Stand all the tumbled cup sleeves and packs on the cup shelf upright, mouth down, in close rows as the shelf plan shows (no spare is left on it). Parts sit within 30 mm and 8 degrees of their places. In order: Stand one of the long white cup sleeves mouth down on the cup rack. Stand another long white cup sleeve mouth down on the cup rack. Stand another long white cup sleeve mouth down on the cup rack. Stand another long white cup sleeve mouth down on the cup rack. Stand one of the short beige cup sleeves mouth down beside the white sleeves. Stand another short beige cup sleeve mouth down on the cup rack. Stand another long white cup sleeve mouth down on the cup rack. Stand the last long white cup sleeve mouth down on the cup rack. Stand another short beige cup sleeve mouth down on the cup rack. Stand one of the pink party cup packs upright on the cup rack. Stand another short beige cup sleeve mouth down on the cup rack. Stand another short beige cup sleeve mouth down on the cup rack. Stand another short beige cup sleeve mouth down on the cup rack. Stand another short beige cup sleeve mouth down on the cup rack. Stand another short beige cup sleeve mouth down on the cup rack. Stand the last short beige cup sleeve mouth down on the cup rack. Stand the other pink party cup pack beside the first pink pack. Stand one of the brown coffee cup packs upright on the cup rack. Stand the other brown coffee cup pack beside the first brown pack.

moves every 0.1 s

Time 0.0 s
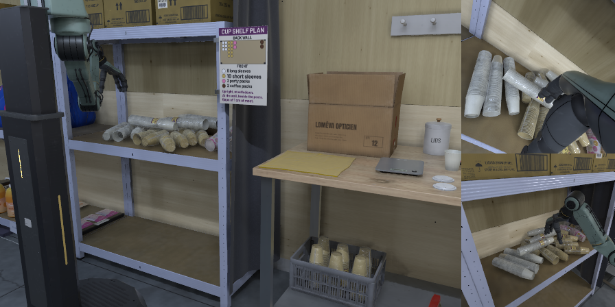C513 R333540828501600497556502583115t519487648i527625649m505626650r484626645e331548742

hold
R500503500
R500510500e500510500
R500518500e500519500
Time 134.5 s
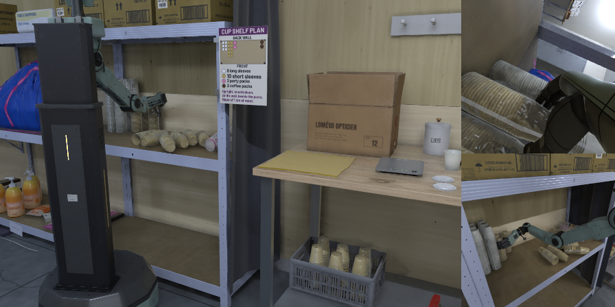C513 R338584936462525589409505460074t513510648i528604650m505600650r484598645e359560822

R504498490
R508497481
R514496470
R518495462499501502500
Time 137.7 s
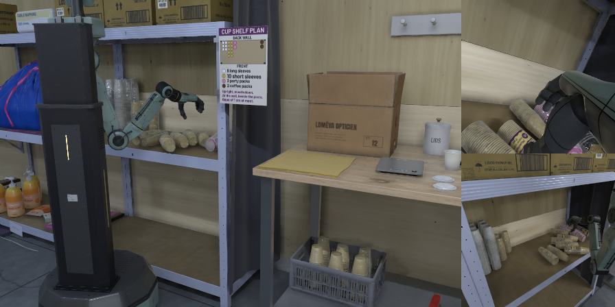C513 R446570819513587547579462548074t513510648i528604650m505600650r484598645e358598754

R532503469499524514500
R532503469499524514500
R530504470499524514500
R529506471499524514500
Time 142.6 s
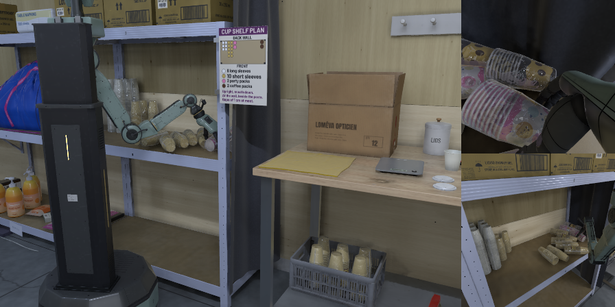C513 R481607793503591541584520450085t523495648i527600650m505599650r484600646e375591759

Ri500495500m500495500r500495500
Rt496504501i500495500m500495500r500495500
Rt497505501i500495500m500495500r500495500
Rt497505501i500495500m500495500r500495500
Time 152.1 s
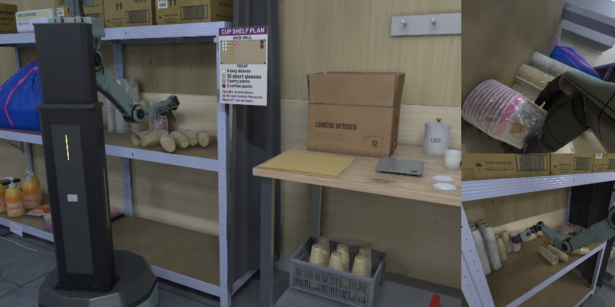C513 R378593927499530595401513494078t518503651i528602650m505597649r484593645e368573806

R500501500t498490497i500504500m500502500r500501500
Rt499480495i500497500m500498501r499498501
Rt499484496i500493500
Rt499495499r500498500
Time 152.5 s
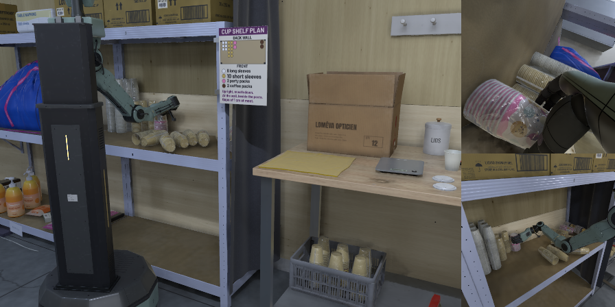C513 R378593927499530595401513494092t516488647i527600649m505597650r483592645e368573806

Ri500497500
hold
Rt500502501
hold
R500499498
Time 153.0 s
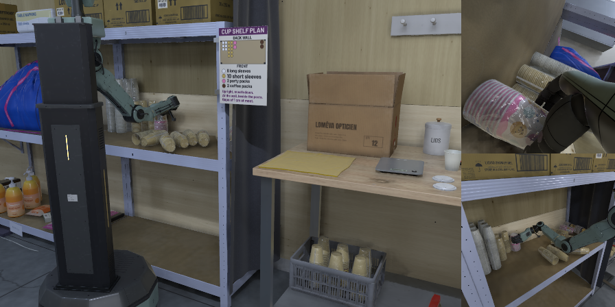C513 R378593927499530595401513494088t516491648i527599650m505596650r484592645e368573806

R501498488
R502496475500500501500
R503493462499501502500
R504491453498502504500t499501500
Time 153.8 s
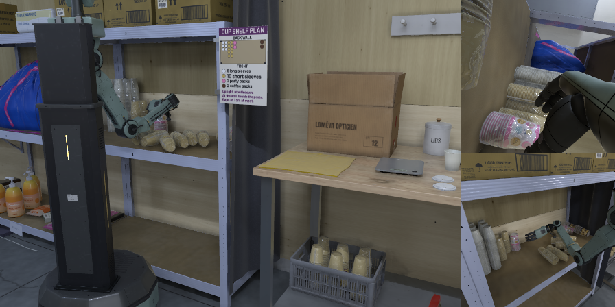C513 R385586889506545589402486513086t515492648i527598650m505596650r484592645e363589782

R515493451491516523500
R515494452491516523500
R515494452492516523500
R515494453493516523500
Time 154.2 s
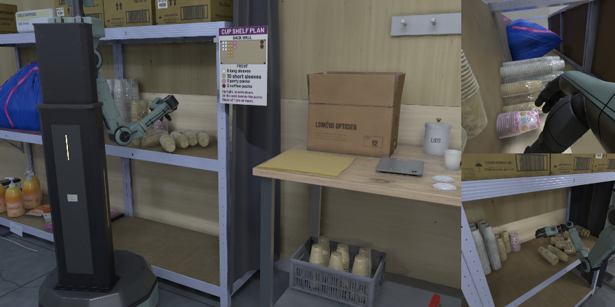C513 R391582868509559580419457540086t515492648i527598650m505596650r484592645e358596767

R515495453493517522500
R514496453492517522500
R515496453493517523500
R516497454494517523500
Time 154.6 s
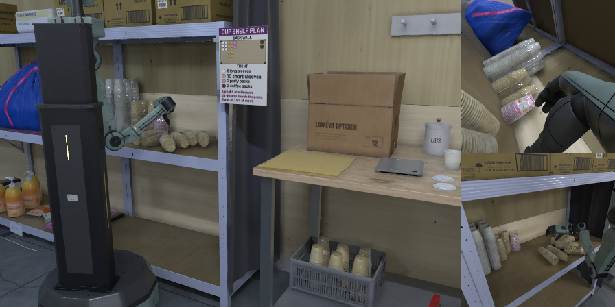C513 R398580847506570571450440563086t515492648i527598650m505596650r484592645e351599756

R516497454494517522500
R516497453494518522500
R515498453494519523500
R515498454494518522500
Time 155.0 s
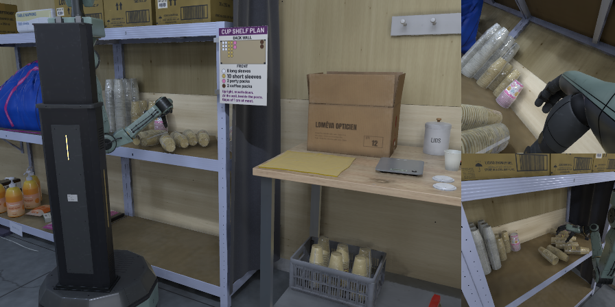C513 R405578827499577564492436577086t515492648i527598650m505596650r484592645e345601749

R515498454495518522500
R514499455495519522500
R514500455495519522500
R514500455496519521500
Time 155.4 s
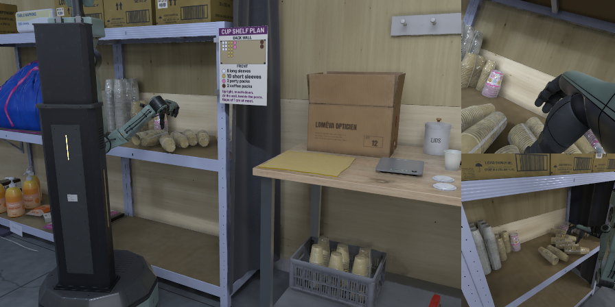C513 R412577807491579561534445576086t515492648i527598650m505596650r484592645e341601745

R514502456496519521500
R514503457496519522500
R513503458496520522500
R512504460496520521500
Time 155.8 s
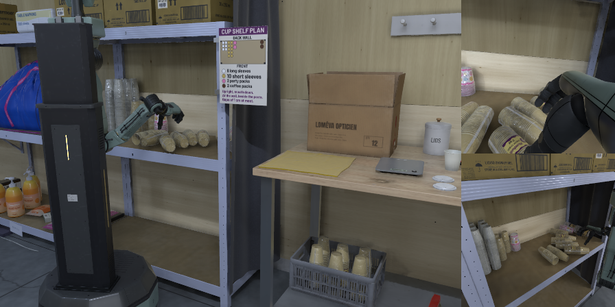C513 R418578789483578561571467563086t515492648i527598650m505596650r484592645e341601743

R510507462497520520500
R509509464498519519500
R508511470498517518500
R507514477498515515500
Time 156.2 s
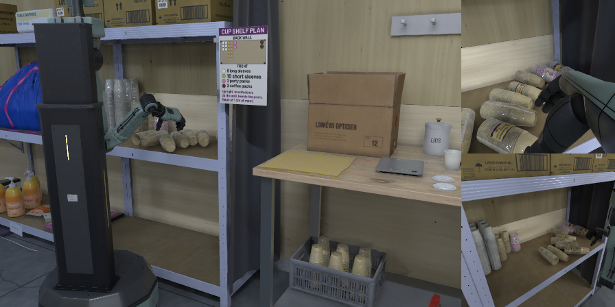C513 R423582774479573564591491540086t515492648i527598650m505596650r484592645e341601741

R504519487498511511500
R501520495499507507500
R500513499
R500505500
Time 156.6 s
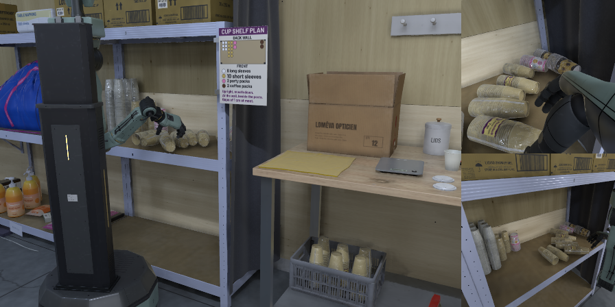C513 R424589772478572566595499532086t515492648i527598650m505596650r484592645e338602742

hold
hold
R499505502t504502500i500506500m500509500r500513500
R498511504t504505500
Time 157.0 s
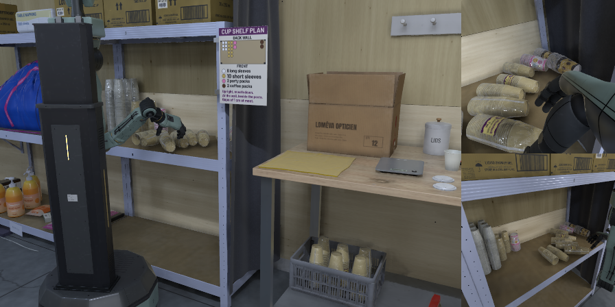C513 R423590772478572565595499532088t517493649i527601650m505600650r484598645e337602743

R497516506500501500500t504508500r500511500
R497521508t502510500
R496524509t501511500
R496524509t500508501i500495500m500497500
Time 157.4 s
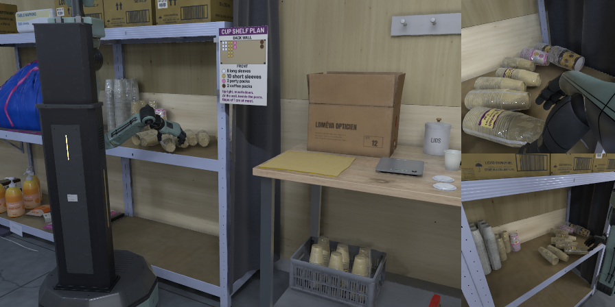C513 R422600776478572566595500532080t520505649i527604650m505605650r484605645e330602745

R497523509t500501500i500500501m501500500
R498519507t500501500
R498515505i500503500m500501500
R498511504t500502500
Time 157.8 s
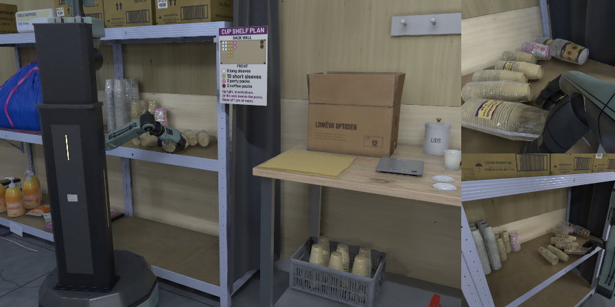C513 R421608779479572566595500532078t520507649i527604650m505604650r484605645e324602746

R499506503
hold
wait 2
Rt500503500i500496500m500497500r500496500
Rt500505500i500494500m500495500r500495500
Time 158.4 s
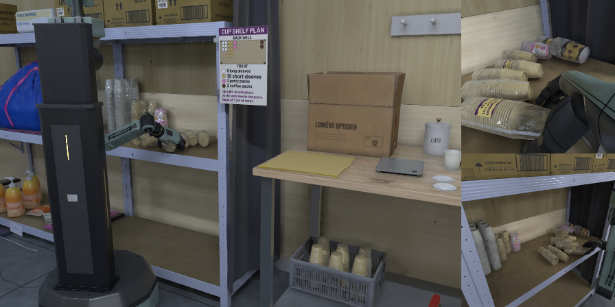C513 R421609780479572566595499531077t520508649i527604650m505604650r484604645e323601746

Rr500495500
Rt500504500i500495500m500495500r500495500
Rt500504500i500495500m500495500r500495500
Rt500504500i500495500m500495500r500495500
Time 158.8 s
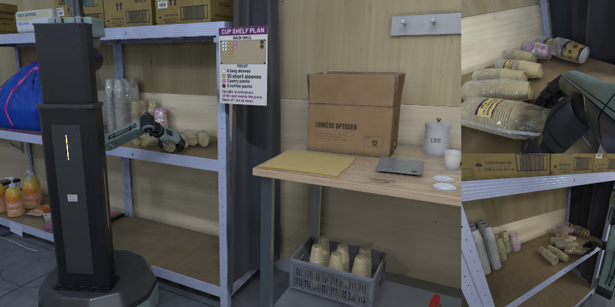C513 R421609779479572566595499531065t520513649i527597650m505597650r484597645e323601746

Rt500504500i500495500m500495500r500495500
Rt500504500i500495500m500495500r500495500
Rt500504500i500495500m500495500r500495500
Rt500499500i500501500m500495500r500495500
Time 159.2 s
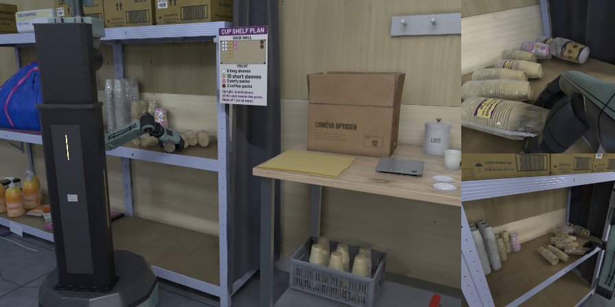C513 R421609779479572566595499531056t520517649i527593650m505591650r484591645e323601746

Ri500501500m500495500r500495500
Rm500499500r500495500
Rt501517498i500491499m500498499r500498500
Rt502533494i499482497m500494498
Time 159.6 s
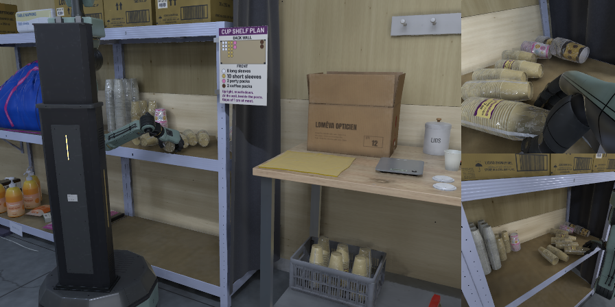C513 R421609779479572566595499531055t520516649i527592650m505589650r484586645e323601746

Rt503543489i499476495m500489497
R501495499
R501487498t503540489i500474494m501485496r500497500
R501479498501500499500i500473494
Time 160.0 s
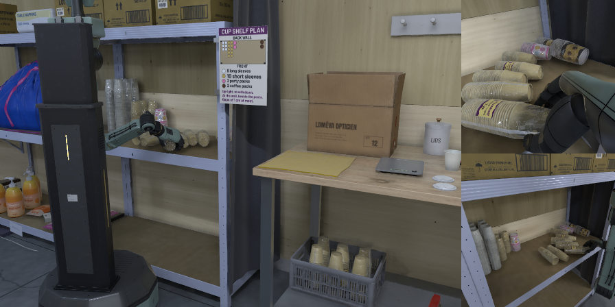C513 R421606779479572566595499531051t519521649i527592650m505589650r484586645e325602746

R500472499502499499500r500498500
R498469504504495497500i499474494
R495469510506491494500
R493474514506489493500
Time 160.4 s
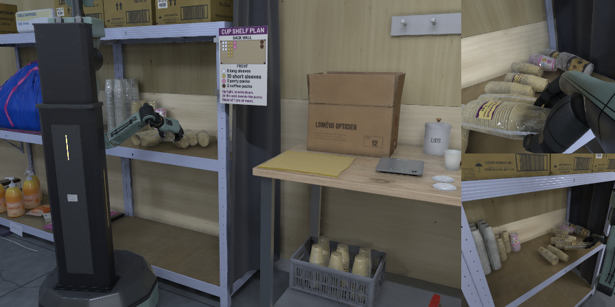C513 R420593781478570568592492538051t519521649i527592650m505589650r484584645e329602745

R492481515506490494500
R494488512505492496500
hold
hold
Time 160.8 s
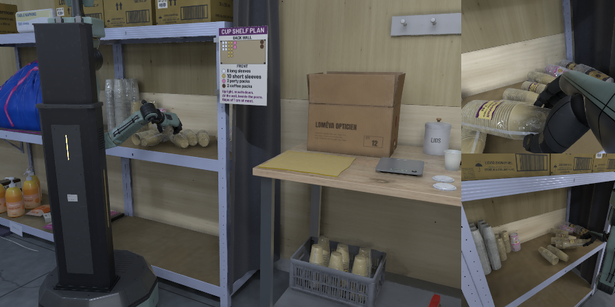C513 R417587786475568569587484547051t519521649i527592650m505589650r484584645e332602744

R500500500
hold
R496496507501498498500
R490488519502494496500
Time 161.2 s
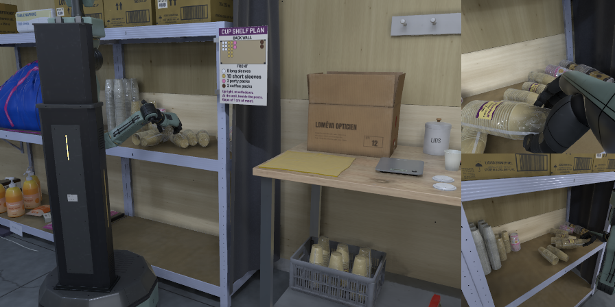C513 R416587787475568569586483548051t519521649i527592650m505589650r484584645e331602744

R484484530504489494500t505540488
R479483538505484490500
R477484541506481487500
R476485541506479485500
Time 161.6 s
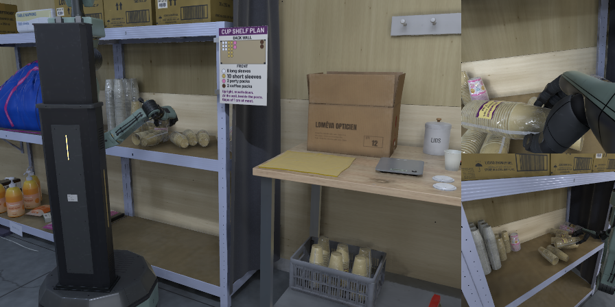C513 R407579803469568567569468565050t520521649i527592650m505589650r484584645e332602744

R476487541507479484500
R477489540507479484500
R476491539507479484500
R476492538508479484500
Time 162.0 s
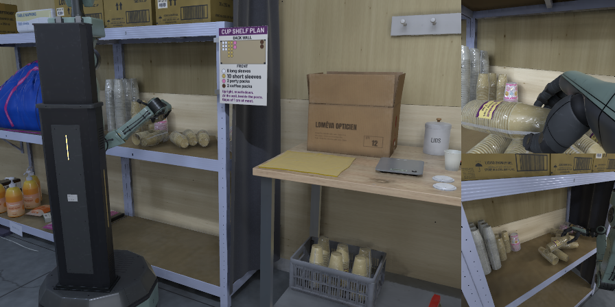C513 R395575820465570562535448578050t520521649i527592650m505589650r484584645e337602746

R477492539508479484500
R476492539508480484500
R476492539509480484500
R475492539509480484500
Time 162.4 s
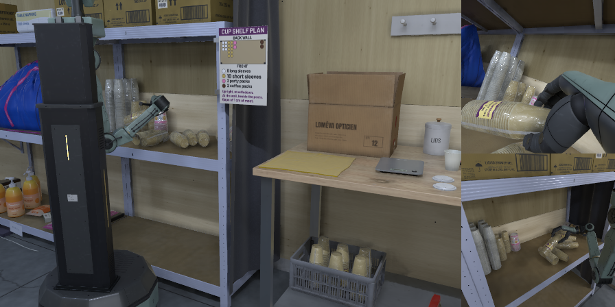C513 R383572837464572559494435576050t520521649i527592650m505589650r484584645e345601751

R475493539509480484500
R475493540509480484500
R475493540510480484500
R475493539510480484500
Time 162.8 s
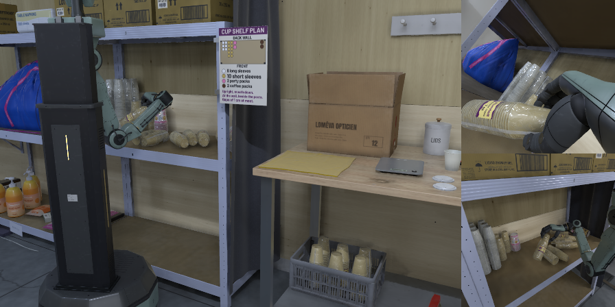C513 R371570853464574557456433559050t520521649i527592650m505589650r484584645e354598762

R475494539510480484500
R475494539510481484500
R475495539510481484500
R474495539510480484500
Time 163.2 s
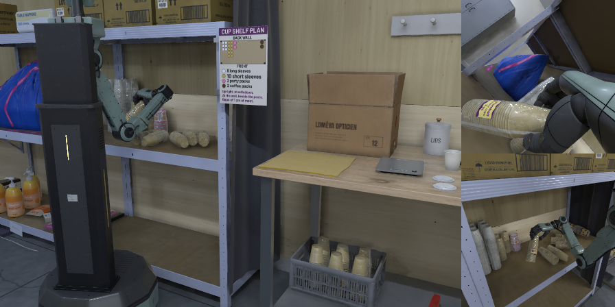C513 R360568870465574557426441532050t520521649i527592650m505589650r484584645e361591779

R474496539511480484500
R474496539511481484500
R474497539510481484500
R474497538510480484500
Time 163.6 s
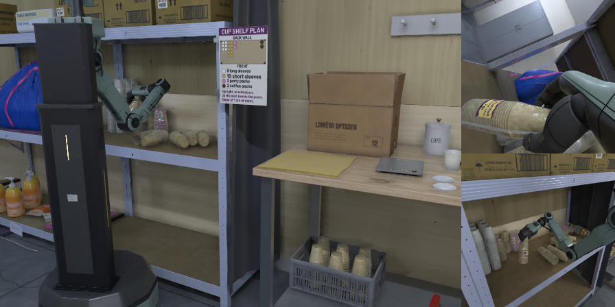C513 R349568887466574558409459498050t520521649i527592650m505589650r484584645e362581798

R474498538511480484500
R475499538510481484500
R476501537509481485500
R477504535508482486500
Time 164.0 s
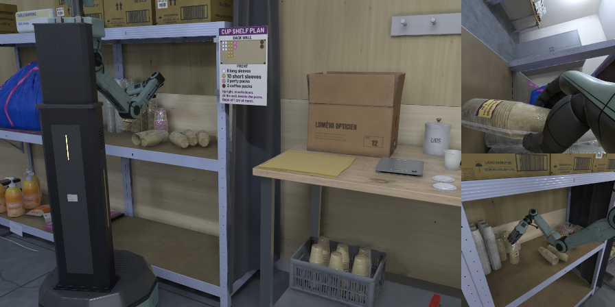C513 R338569904465573559408485464050t520521649i527592650m505589650r484584645e359567817

R481506531507485488500
R485508526505488490500
R490508521503492493500
R494508516501496496500
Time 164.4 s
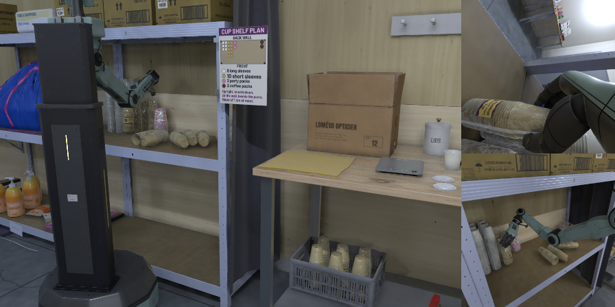C513 R331573916464573557416501445050t520521649i527592650m505589650r484584645e354553828

R497507510
R499503504500500499500
hold
hold
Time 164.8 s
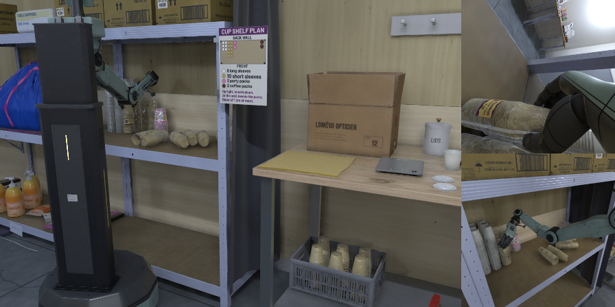C513 R330575918464574557417503444050t520521649i527592650m505589650r484584645e354550830

hold
R500501500
R498502502501500500500
R497503503
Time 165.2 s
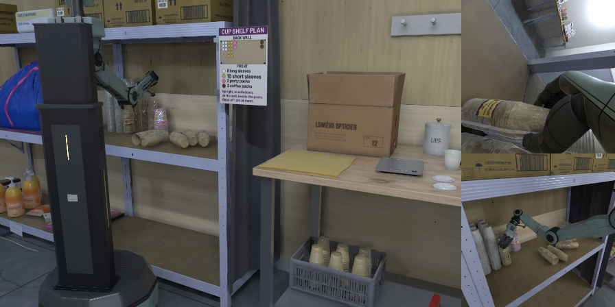C513 R330575919464574557417503444050t520521649i527592650m505589650r484584645e353551830

R497503502501500500500
R497503502
R498503502
R499503501
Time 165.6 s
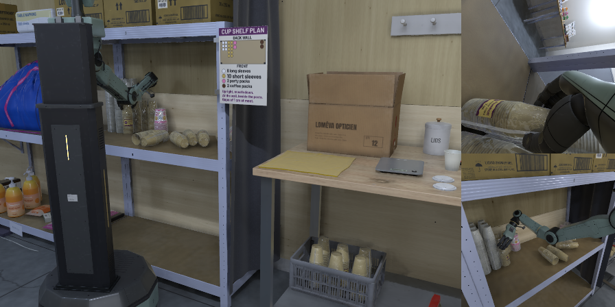C513 R329577920464573558417504444050t520521649i527592650m505589650r484584645e353551830

R500503500
R500504499
R500499500
hold
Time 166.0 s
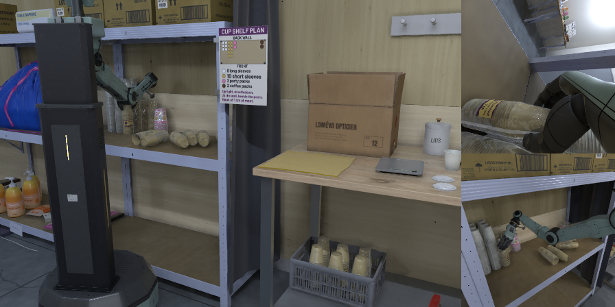C513 R329577920464573558417504444050t520521649i527592650m505589650r484584645e353551830

hold
Rt502539489
R500500499
hold
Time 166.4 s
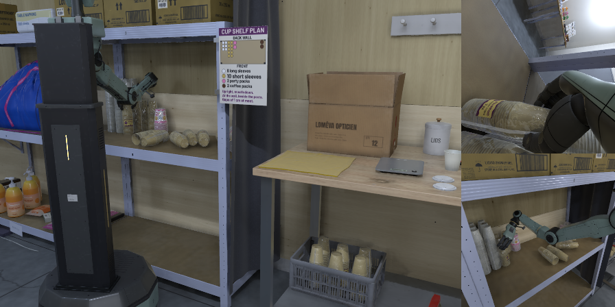C513 R329577920464573558417504444050t520521649i527592650m505589650r484584645e353551830

Rt495492499i500511500m500510500r500512500
Rt494483499i500516500m500511500r501512500
Rt495480499i500517500m500511500r501512500
Rt497485499i500512499m500508499r500510499
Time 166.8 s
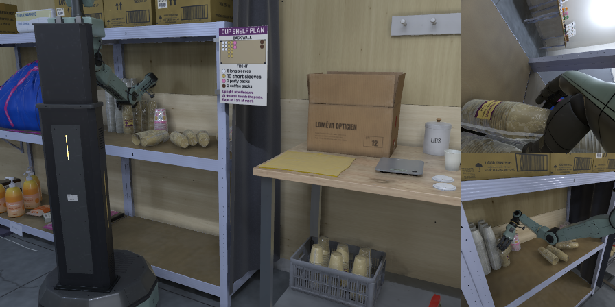C513 R329577920464573558417504444079t515505648i527608650m505600650r485596645e353551830

Rt499497500i500499500m501500500r499501500
Rt500505500i500493500m500497500r499497500
Rt502511500m500495500r500494500
Rt502508500i500495500r500496500
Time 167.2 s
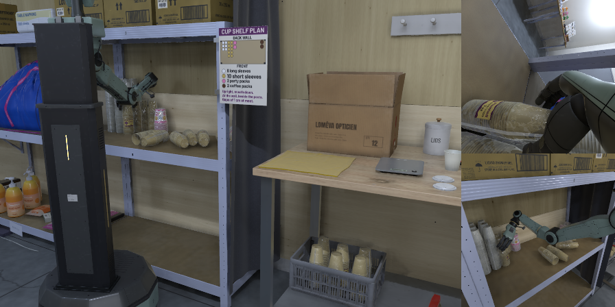C513 R329577920464573558417504444071t515511648i527602650m505598649r484595645e353551830

Rt501503500m500498500
hold
hold
R506495490t499500500m500501500
R513489479
